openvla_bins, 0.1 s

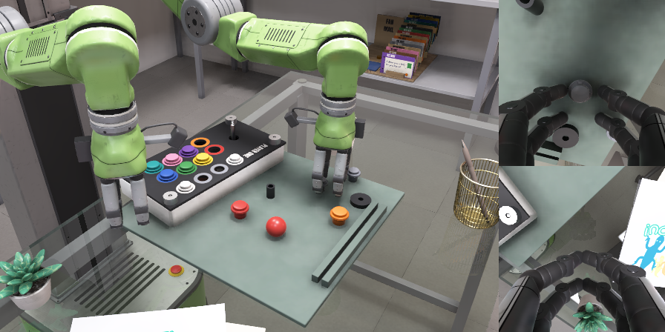R -174 72 694, -1 84 55, 24 53 -81, 0, tips 18 -4 147, 18 6 147, -18 6 146, -18 -5 146. L 153 28 896, 2 84 55, 30 -53 79, 33, tips 18 25 147, 18 -24 147, -18 -24 146, -18 24 147. Base. Camera 551, -2 -84 -55

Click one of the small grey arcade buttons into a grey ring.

128 128 128 128 128 128 0 128 128 128 128 128 128 128 128 128 128 128 128 128 128 128 128 128 128 50 128 123 128 128 133 128 128 132 128 128 124 128 128 128 128
